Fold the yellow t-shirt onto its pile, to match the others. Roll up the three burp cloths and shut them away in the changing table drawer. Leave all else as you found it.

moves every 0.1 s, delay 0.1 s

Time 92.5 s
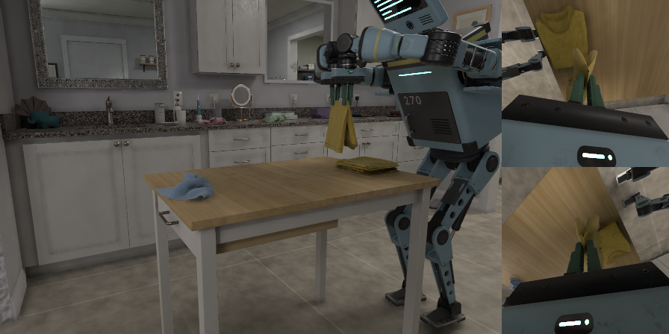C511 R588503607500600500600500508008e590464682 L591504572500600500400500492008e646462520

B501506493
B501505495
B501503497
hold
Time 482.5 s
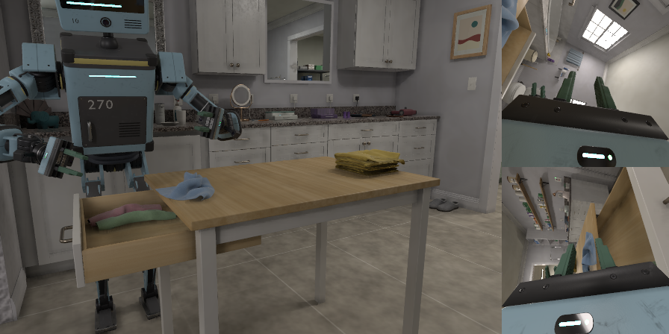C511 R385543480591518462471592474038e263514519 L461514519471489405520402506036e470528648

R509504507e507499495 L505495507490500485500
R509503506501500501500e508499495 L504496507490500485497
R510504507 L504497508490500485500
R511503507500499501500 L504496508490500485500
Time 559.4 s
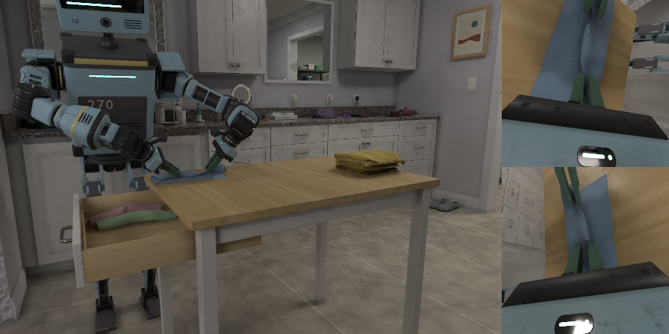C511 R437560538559560555540537416015e334497510 L461561553438579506460462584015e482508625

R499494501498500499503 L500494500497500499503
R499492501495500498500 L500492501495500498500
R499491503494500497504 L499490502494500497504
R498490504493500496500 L498490504493500497500e507491517
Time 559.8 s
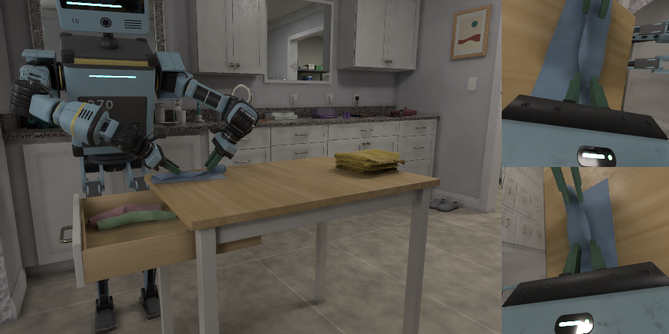C511 R437557539560561551541532414022e333492508 L460558553441580502459468586022e484507629

R497491505491500496504 L497491505491500496504
R497491506489500496500 L497492506489500495500
R496492509488500495504 L496492508488500495504
R495494511487500494500 L496493509487500495500
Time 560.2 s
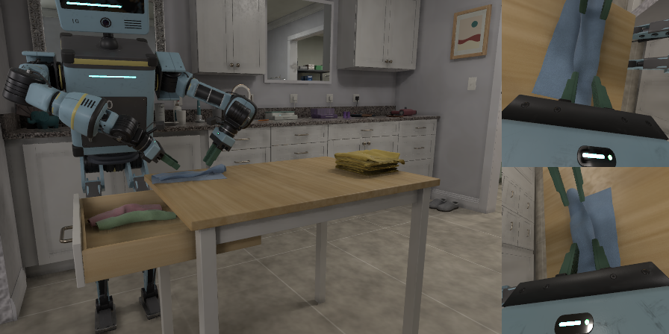C511 R436553541565564542542516411030e333481506 L459554555446584490458484589030e486503639

R495496512487500494503 L496495509487500494503
R495498512488499494500 L495498509488500494500
R494500511489499495503e530456522 L495501510488500495503
R494502509489500495500e529467524 L495503509489500496500
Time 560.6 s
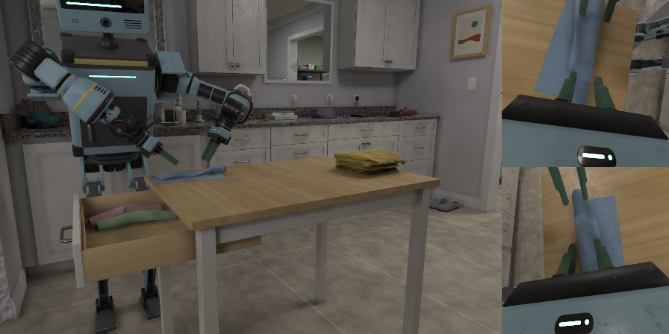C511 R433552546570564531544495410036e344461512 L457552559454585474457505590036e487498652

R495502507490501495500e525475523 L496502508490500496500
R496503505494501498500e515488514 L497501505494500497500
R500499501497500499500e505494506
L499502501
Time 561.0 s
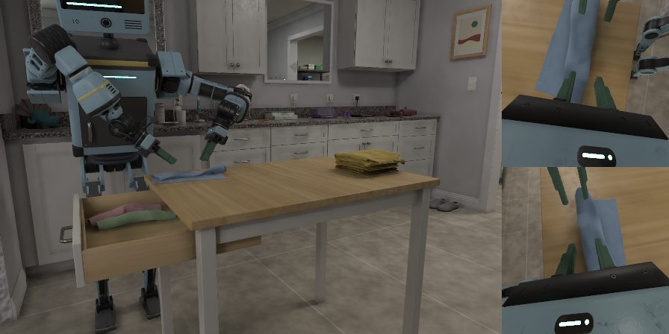C511 R431552549574563523542482411036e351454519 L455553562459584464458518589036e487496658

hold
L500500500
hold
R499501500499500500500 L500502500499500500500
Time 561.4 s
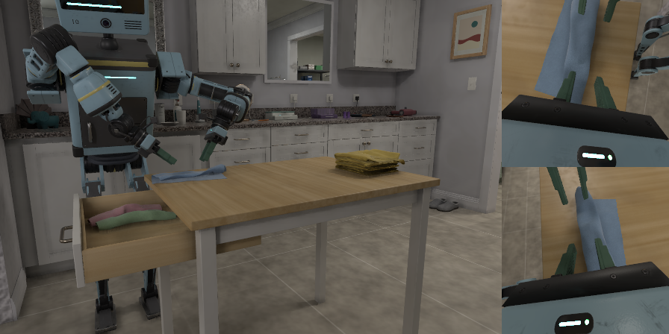C511 R431552549574563523542482411036e351454519 L455553562459584464458517589036e487496658

R498505500496499499500 L499505499496499498500
R498509500492499499500e511499509 L498508499493498497500
R497512499490499499500e509504507 L497511499492498496500
R496513498491499499500e504509502 L497512499492498496500e498501505
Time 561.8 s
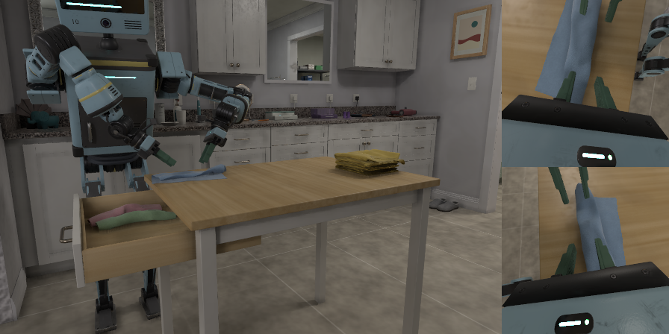C511 R431555549575564517543472414036e354454521 L455556562463582456457527586036e487495661

R496513499493499499500e502512498 L498513499494499497500e498501505
R498510499495500499500e500510498 L499510499495499498500
R500509500e500510498 L499509500
R500507500499500500495 L500507500500500500494
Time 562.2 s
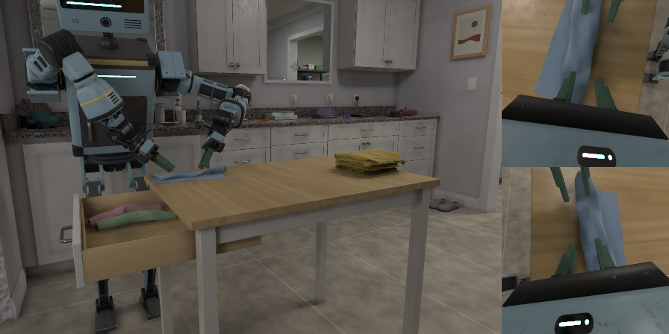C511 R429560548575564513543466417036e354459521 L454560561466580450457534583036e486496662

R500504500 L500505499
R501501498500500499495 L501501498500500500496
R502502498 L501501498
R502501497500500500495 L501501497500500500495
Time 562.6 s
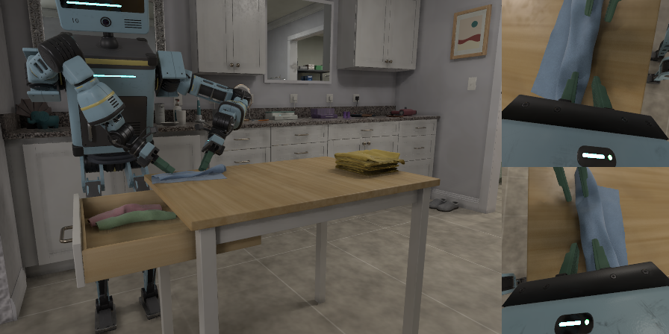C511 R430562548576564513543465417026e354461520 L454562561466580450457534584026e486497661

R501501498 L501501497
R501501498500500500495 L501501498500500500495
R501501498 L501501498
R501501498500500500496 L501501498500500500496
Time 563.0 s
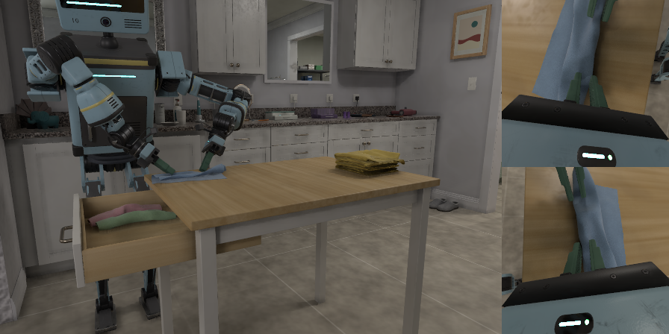C511 R430562547576564513543465417016e354461520 L455563560466580450457534584016e486498660

R501501498 L502501498
R501501498500500500497 L502501498500500500497
R501501498 L501501498
R501502498500500501495 L500501498500500500495
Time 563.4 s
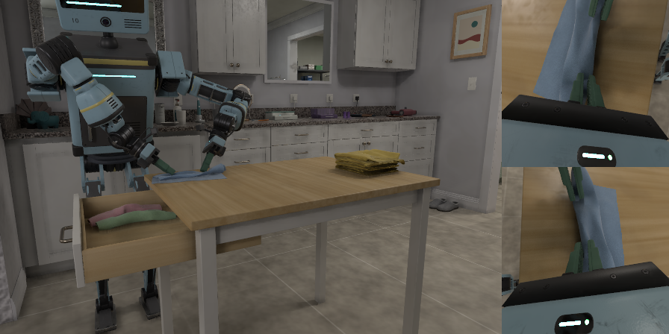C511 R431562546576564513543465417011e353462519 L455563559466580450457534584009e485499660

R501502498500500501495 L501501498
R500502498
hold
hold
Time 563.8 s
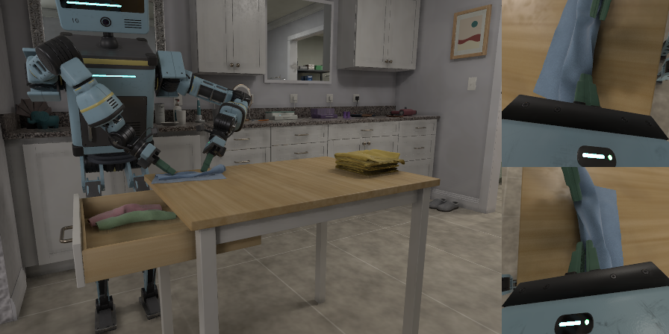C511 R431562546576564513544465417005e353462519 L456563558466580450457534584000e485499659

R499501500501500501515 L500498501501499500510
R498499501502499501513 L499496502501499500518
R498497501502499502500 L499495502502499501500
R499495502502499502507 L499495502502499501510
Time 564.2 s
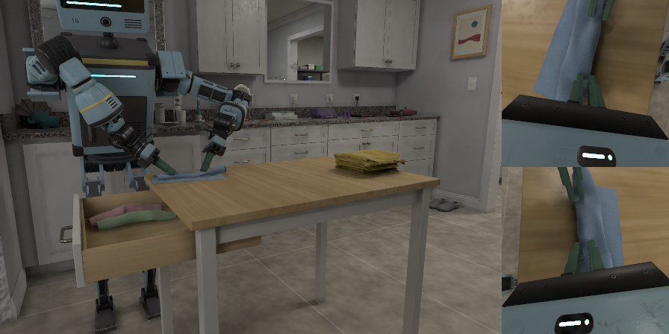C511 R431562546575564515545467417018e352462518 L455562559466580451456533584018e486498660

R500495502503499501500 L499496501503499502500
R499496502504500502516 L500497500504500502509
R499498500504500502500 L500498499504500502500
R500498500504500502500 L500499498504500502500
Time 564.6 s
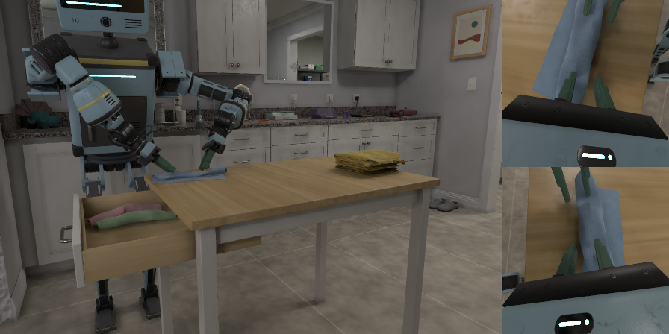C511 R430560547573566518546472416036e350461516 L455560559465582454454527585036e486498658

R500502500504500502500 L501502498503500502500
R500505499 L501505499502500501500
R501507499502500501500 L500507499502500501500
R501506499502500501495 L500506499502500501495
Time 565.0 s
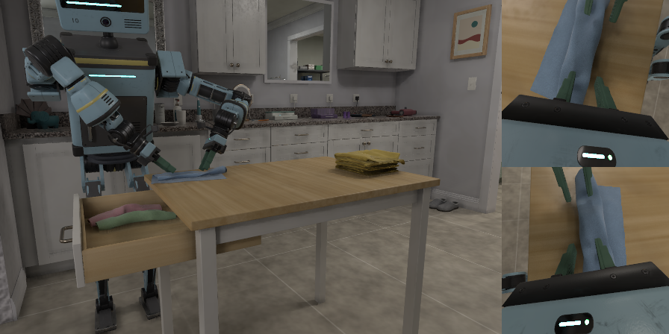C511 R430561546572566521547477415036e348464514 L455562559463583458454523586036e486500656

R501504498 L501504499
R501502498499500499495 L502502498499500499495
R501500498498500499500 L501500498498500499500
R501500498497500499495 L501500498498500499495
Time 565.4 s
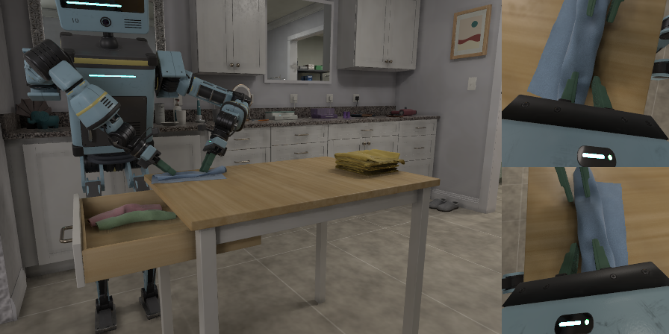C511 R431563546572566521546477414026e348466514 L456563558463583458454522586026e486501656

R501500498497500498500 L502500498497500498500
R501500498497500498496 L501500497496500498496
R501500498496500498500 L501500498496500498500
R501500498495500498496 L502500498496500498496
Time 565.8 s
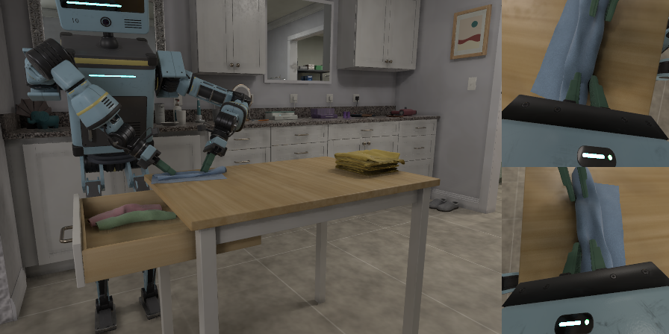C511 R432562545574565518546472416017e349465516 L456563557465582454454527585017e485501657

R501500498495500498500 L502500498495500498500
R502500498496500498496 L501500498495500497496
R501500498496500498500 L500500498496500498500
R501500498496500498494 L500500498497500498495
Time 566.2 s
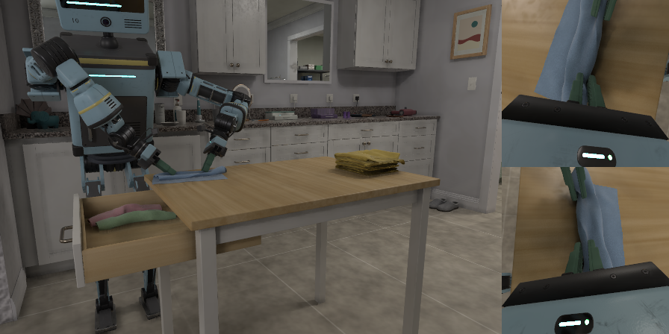C511 R432563544576564514545465418012e352463518 L457563556468580449455535582010e485500658

R501500499497500498494 L501500499497500498495
L501502500498500499500
R499501499499500500500
R500501499
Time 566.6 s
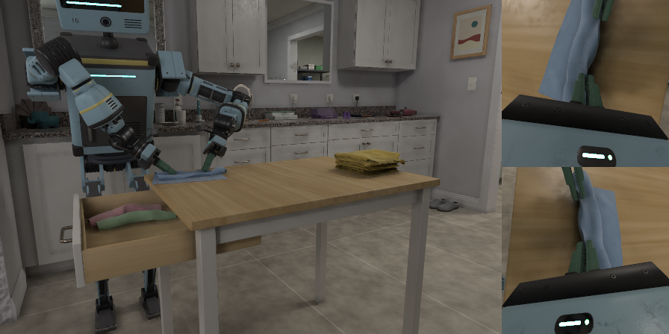C511 R432562543577563512544461419005e353463518 L457563555469578445456539581005e485500659

L500502500501500500490
hold
hold
hold
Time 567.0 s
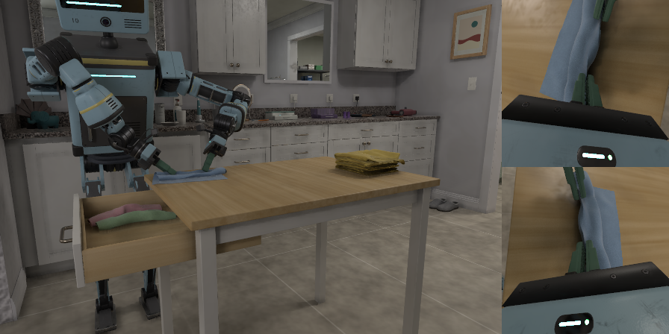C511 R432562543577563511544460420005e353463519 L457562555469578445456540581004e485500659

hold
R499499502503501501500 L499502503503500502500
R497497504505501503500 L497500505506500503500
R497496505506501504500 L497498506508501503500
R497494506507500504500 L497496507508501504500
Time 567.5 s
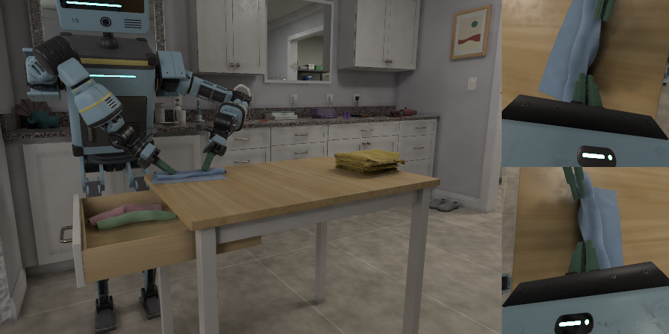C511 R431561545575565514544467417004e352462518 L456562557467580451456533583003e485500658

R498493505508500504500 L497494506508501504500
R498493503507501503500 L498494504508501504500
R499493502507501503500 L499494502507501503500
R500492501508500504500 L499493501507500503500
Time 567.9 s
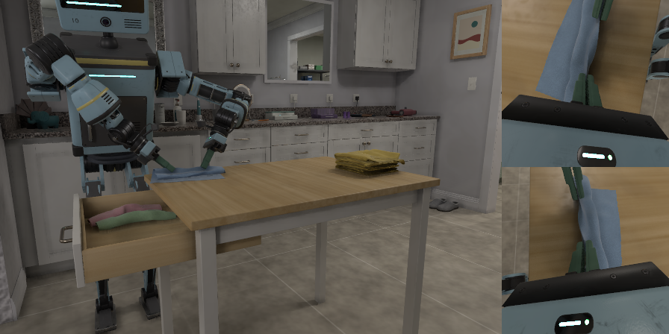C511 R431558546572567521545479413004e348462515 L455559559461583460455521587003e486499656

R500492501508500504500 L500492500508500504500
R500492500507500504500 L500492499508500504500
R501493499507500504500 L501492499507500504500
R501494498508500504500 L501493498508500504500
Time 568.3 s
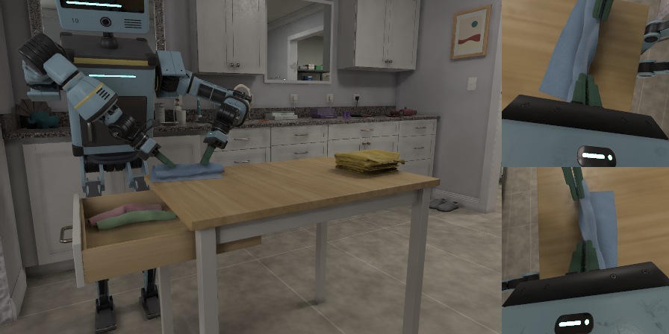C511 R431555546567568528546492412004e343462511 L455556559456585470454508588003e487500652

R502495495509500504500 L502494495508500504500
R504495492509500504500e485520490 L504495492509500504500
R505496491508500504500 L505496491509500504500
R504498491507500503500 L504497492507500503500
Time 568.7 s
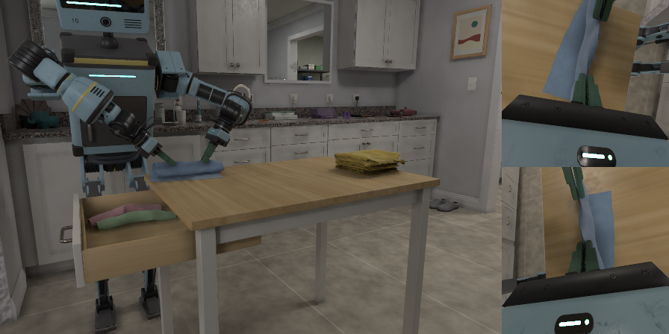C511 R432553544563568537546506411004e338470508 L457553556450585481454493589003e486502643

R503499495 L503499495504500502500
R501500498
hold
hold
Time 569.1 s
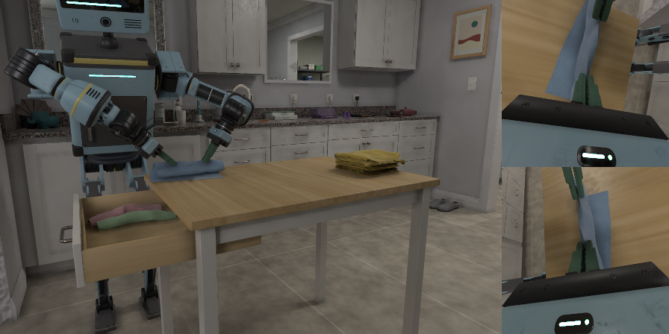C511 R433553542562568540546510412004e336473507 L458553554449584484454489588003e486503640

R500500500500500501500
hold
hold
hold
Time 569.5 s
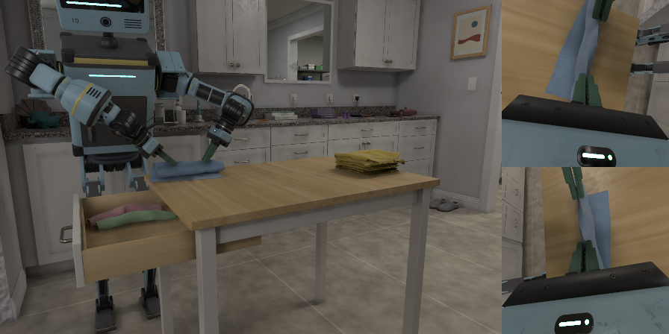C511 R433553542562568540546510412004e336472507 L458553554449584484454489588003e486503641

R502500497502500501500 L502500497502500501500
R503500493504500502500e494518497 L503501494504500502500
R504501491506500502500 L504502491506500503500
R505502489506500503500 L505502490506500503500
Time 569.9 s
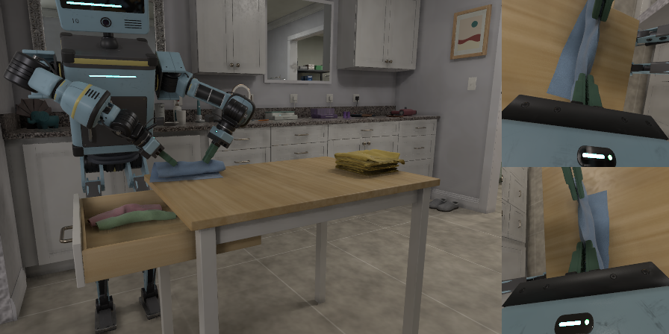C511 R434553540560567543546516412004e335479506 L459554552446584488455483588003e486505636

R506501489506500503500 L506501490505500503500
R505502491506500503500 L506502491505500502500
R505503492505500502500 L505503491505500502500
R504503492504500502500e502516504 L504504491505500502500
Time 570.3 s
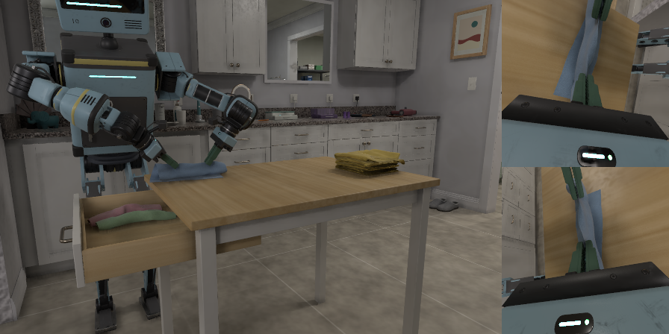C511 R437554536557566549545525414004e335485507 L461554548443582495456475586003e484506628

R504505492504500502500 L504505492505500502500
R504506492504500502500 L504506493504500502500
R504507494504500502500 L503507494504500501500
R503507494503500502500 L503507495504500501500
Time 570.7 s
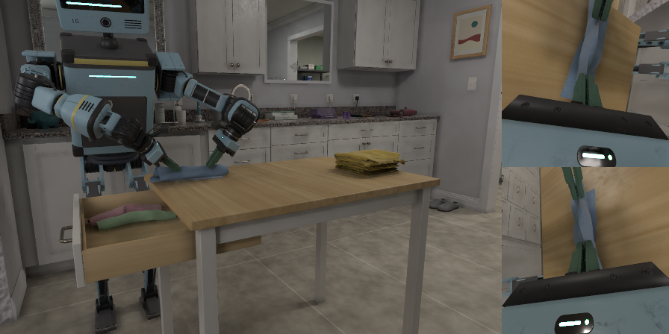C511 R438556532555565553544532416004e337491510 L463557545440580500456467584003e482507621

R503507494503500502500 L503507494503500501500
R503507495503500501500e504514507 L503508495502500501500
R502508496502500501500e503515507 L502508496502500501500
R501507496e502511505 L502507497
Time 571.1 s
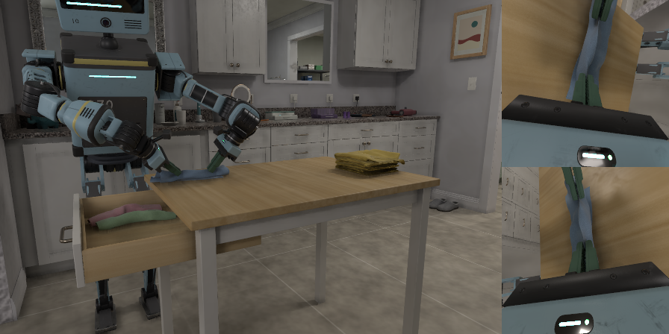C511 R439559530553564556543536418004e340497513 L464560543439579503457463583003e480508616

R501503498501501500500e502505503 L501504498501500500500
Re500501501
R500500500500500500500 L501501500
hold
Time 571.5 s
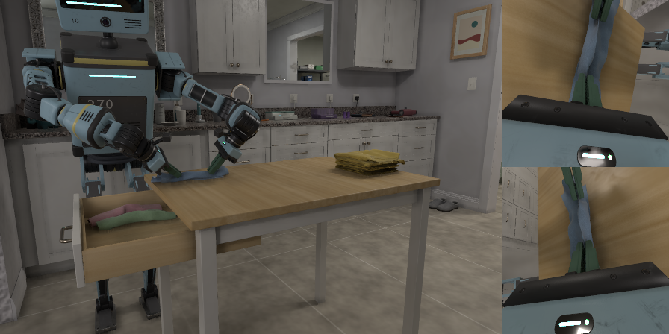C511 R440560530554563556543537418004e340498514 L464561542438579504458462582003e479508614

hold
L501500500500499500514
R501499499500499500509 L501499500500499500510
R501498499 L500498499500499500500
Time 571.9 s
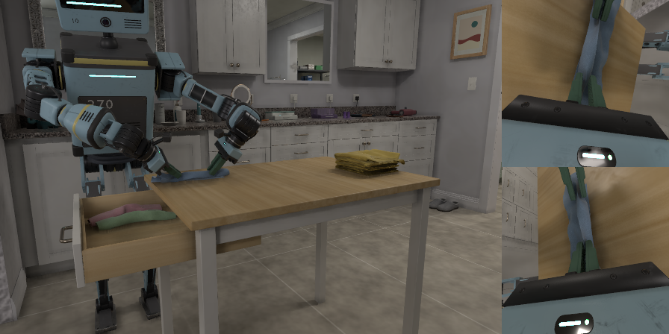C511 R440560530553563557543537418008e340498514 L464561542438579504457462582013e479508614

R500497499500499500509 L500497498500499500505
R499495499498499500500 L500495499498499498500
R498493500497499499503 L500492501497500497504
R497490502496500498500 L499490502496501496500
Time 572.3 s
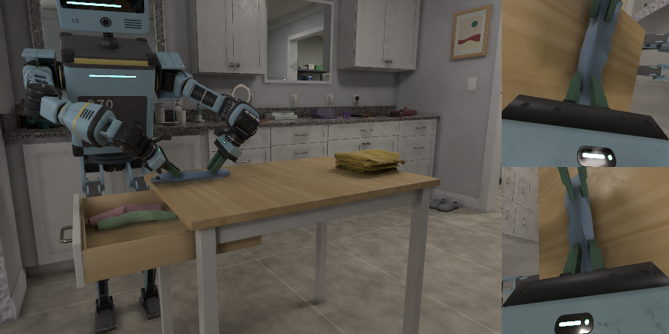C511 R439558530553564555545534417020e340496513 L464558542441581501455466583022e480507616

R496487501496500497500 L498489502496501495512
R491484498495500496500 L497489503496501492500
R485482495495501495500 L495490502497502490512e508491510
R477479492495501494500 L493491502498502489500
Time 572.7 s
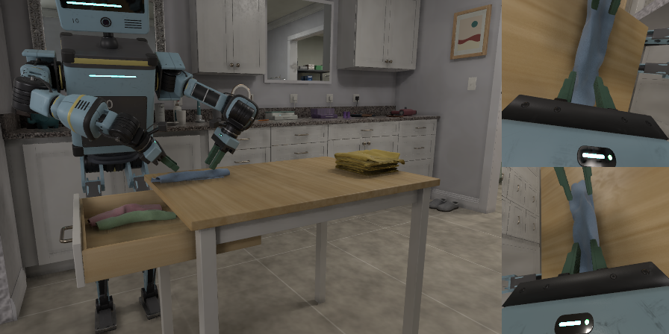C511 R436551529557565551546526415020e332491507 L463554543450586498454475585046e483504621

R471476490495500494503 L491491502498502487512
R468475489495500494500e460480485 L490491502497502487500
R469478489495500494500e460482488 L491493502497502487512
R475482490496500494500e467488492 L492494501498501489500
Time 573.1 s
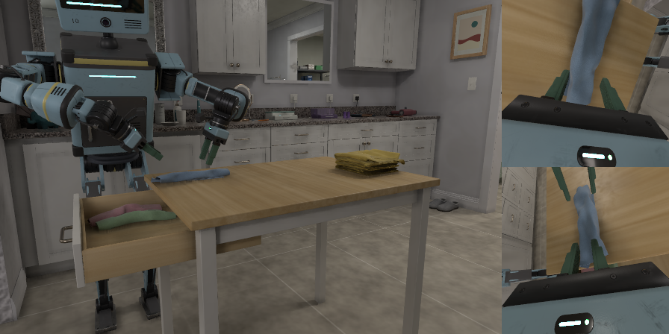C511 R423541524564563545547514413023e315482500 L459550544468595495452488587070e485501623

R480487492497500496500 L494496501498501491500
R490492496498500498500 L497497500
R497498499500500499504
hold
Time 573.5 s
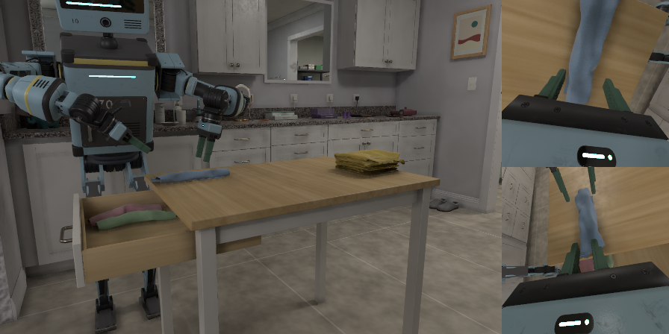C511 R417537522566561543548510413027e307480498 L457549544475597494452493588070e485500623

R501500500500500500497
R500500500 L500500500
hold
hold
hold
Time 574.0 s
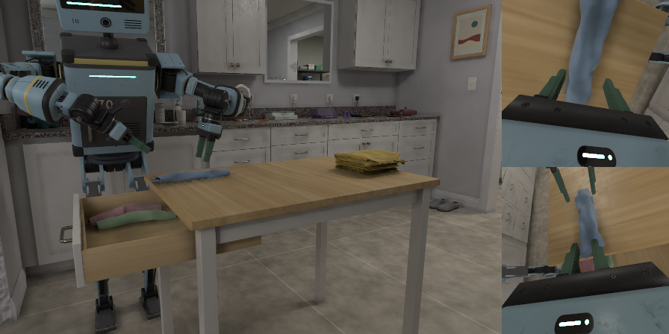C511 R417537522566561543547510413024e307480498 L458549544475597494452493588070e485501623

R495500496497499499500 L499501500500500499504
R489501492493499498505 L499502500501500498500
R485501489491499497500 L498502499501500497500
R484501488491499496500 L498501498500500497500
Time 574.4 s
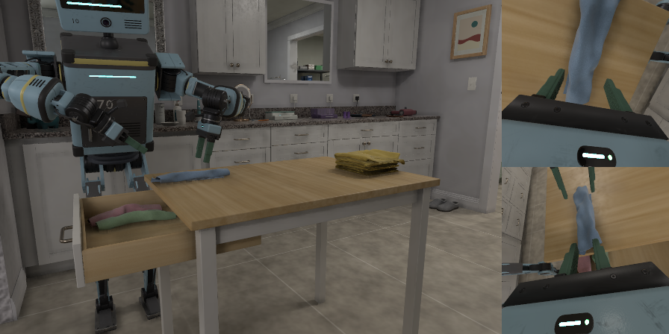C511 R413538519568563538549501413029e303479498 L457550544478597495452494588074e485501622

R482501487490499496497 L497502499500501497500
R481500487490499496500 L497502499501500497500
R480500485490499496500 L497502499501500497504
R478501485490498497500 L497503498500500497500
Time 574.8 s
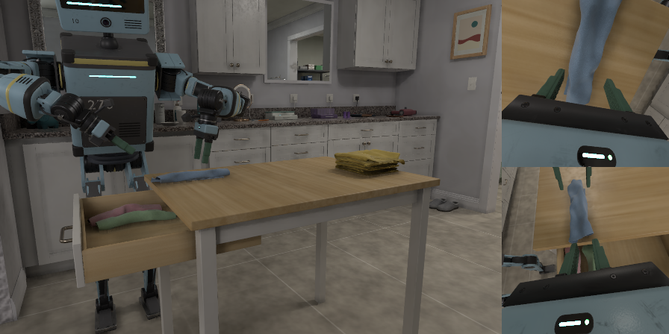C511 R404538512572564529550482415026e293477498 L456551543483598496452495588078e484501620

R477500485489498497500e477493502 L497503498500500497500
R477500484489499496500e476493503 L497503499501500497500
R477499484489499496506 L497502499501500497500
R477500484489499496503 L496503498500500497500
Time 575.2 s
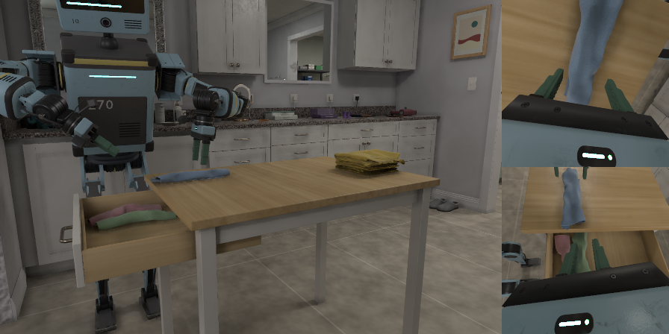C511 R394537504575563520550465420032e282475499 L454552542487599496452497588078e484502618

R478500484489498496500 L496503498500500497500
R478500485489498496500 L497503499500500497503
R479500485489499496500 L497503499500500497500
R480500485489499496500 L497503499501501497500
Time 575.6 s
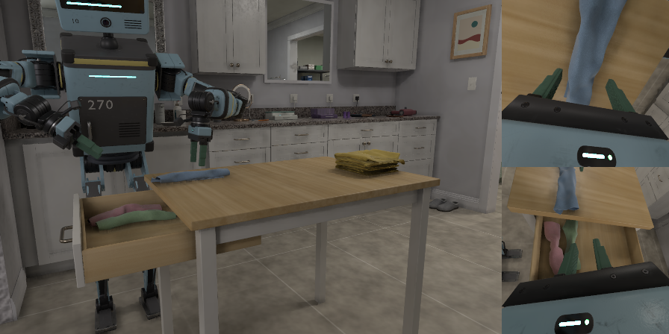C511 R385538498578561512549451428029e271476502 L453553542491600496452499588081e483502617

R480501486489499496505 L497503499501501497500
R479502486489499496503 L498503499500500498503
R478505485488498496500 L498503499500500498500
R478507484487498496500 L498503499
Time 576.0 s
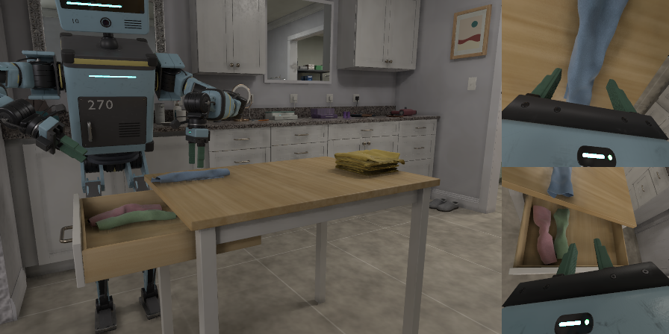C511 R376538492582557503547436439032e261479507 L452555541495600497453500588084e482503615

R477509483487499495500 L498503498500500499500
R477510483488499495503 L498504499501500499500
R477512484488498495500 L498504500501500499500
R478513485487498495500 L499504500
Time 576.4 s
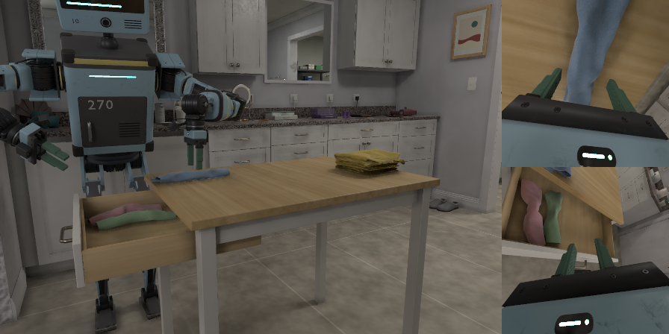C511 R366543485586551495543423453035e252487513 L451556541496600498453500588084e481503614

R479514486487498495500 L499505499500500499500
R482514487487498495500 L499505499501500498500
R483515487488499496500 L498505499
R485516489489499496503 L498505499
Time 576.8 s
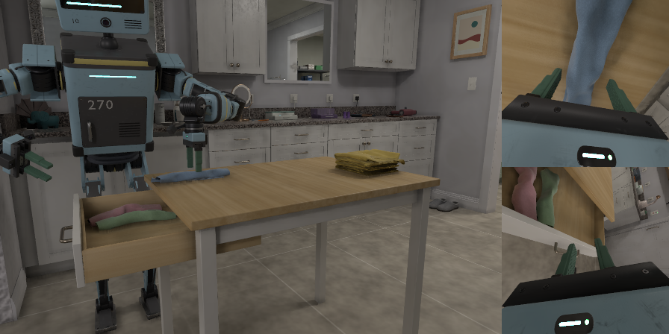C511 R358549479590543488538413469035e246497521 L451558541498600499453500588084e480504613

R488515491489499496500 L499505500500500499500
R492515493490499497500 L499505500
R494515494491499497500 L498505500
R495517495492499497500e504529516 L499505500501500499500
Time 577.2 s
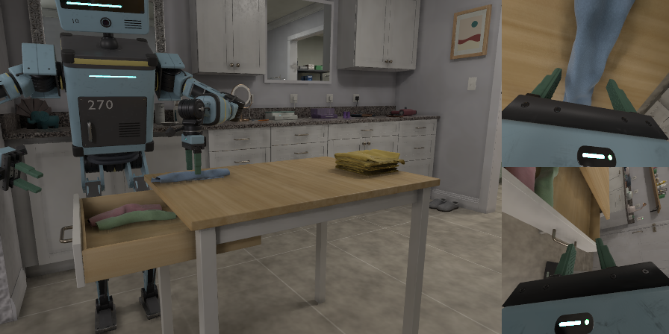C511 R354556475592536484533407483038e246507527 L450560540499600499453500588084e480505612

R496518496492499497500 L499504499
R497520496492499497505 L499504499
R497521496493500497500 L500505500
R498522497493500498500 L500504500500500500503
